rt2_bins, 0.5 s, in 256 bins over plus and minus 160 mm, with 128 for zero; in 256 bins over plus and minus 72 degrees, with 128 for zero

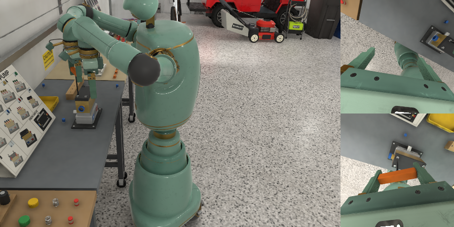R 415 68 1094, 0 -1 -100, 34 -94 1, 79. L 350 271 1122, 0 0 -100, 5 -100 0, 110. Base. Camera 331 1276 1567, -24 -84 -49, -97 25 4

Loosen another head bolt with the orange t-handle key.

0 129 127 128 128 128 124 94 128 128 128 128 128 128 0 128 128 128
